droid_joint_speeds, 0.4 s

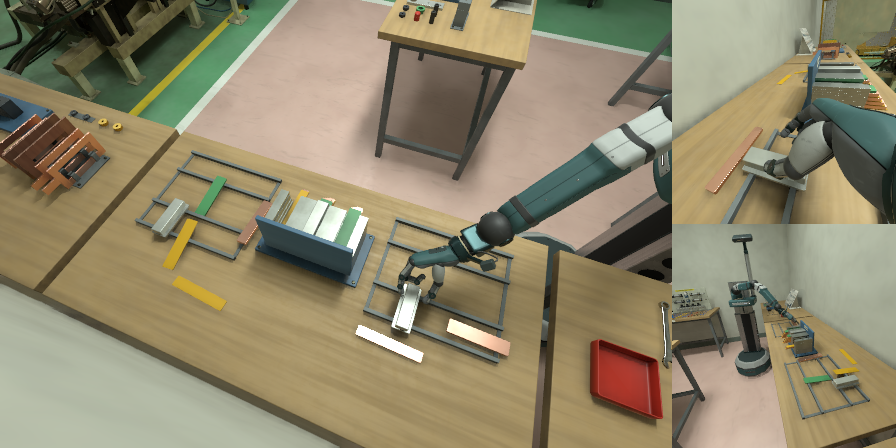R joints -52 74 59 -10 59, 536 661 84, -9 71 -70, 99 15 2, 28, tips 15 17 125, 15 77 125, 7 43 74. Torso joints 743. Base. Camera 570 964 842, 26 -43 -87, -86 -51 -1

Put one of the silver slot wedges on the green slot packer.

[0.00, 0.16, -0.13, -0.05, -0.01, 0.71, 0.000, 0.000, 0.000, 0.000, 0.000, 0.000, 0.000, 0.000, 0.000, 0.000, 0.000, 0.000, 0.000]
